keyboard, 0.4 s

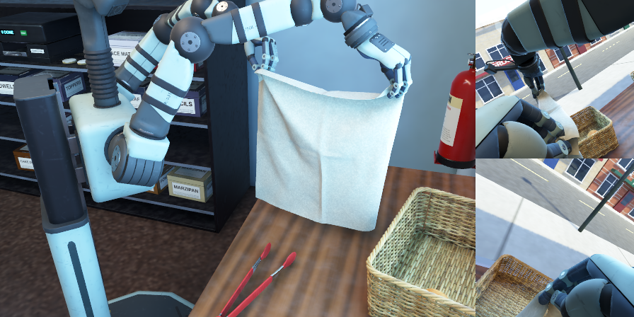R 303 274 814, 25 96 15, 68 -6 -73, 0, tips 10 52 97, 18 41 103, 2 50 107, -11 41 102. L 45 272 957, 6 82 -57, -79 39 48, 0, tips 13 -36 103, 18 -47 105, 4 -45 104, -10 -42 102. Camera 673, -2 46 89, 100 4 0

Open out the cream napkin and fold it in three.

R> d1 f1 s3 i4 e12 l1
